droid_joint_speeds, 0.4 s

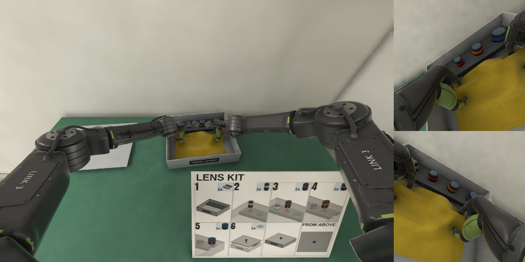R joints 85 24 -123 73 -128 29 -96, 616 -113 20, 0 17 -99, 100 4 0, 17, tips 15 23 124, 15 67 125, 6 43 69, -10 41 61, -22 40 55. L joints 73 19 -100 71 43 -48 79, 613 53 21, 0 -14 -99, -100 -3 0, 19, tips 16 -22 124, 16 -69 125, 7 -43 69, -10 -41 62, -21 -39 56. Torso joints 473. Base. Camera 104 -3 622, 68 -2 -73, -3 -100 0

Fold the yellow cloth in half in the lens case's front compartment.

[0.21, 0.20, 0.03, 0.43, -0.09, 0.18, 0.09, 0.70, 0.001, -0.024, 0.002, 0.001, 0.031, 0.002, 0.000, -0.002, 0.007, 0.000, -0.003, 0.006, 0.002, -0.003, 0.008, 0.15, 0.16, 0.01, 0.48, -0.02, -0.30, 0.24, 0.68, -0.001, 0.023, 0.002, -0.001, -0.027, 0.001, 0.000, 0.000, 0.006, 0.000, 0.001, 0.006, -0.001, 0.000, 0.005, -0.003, 0.000, 0.000, 0.000]
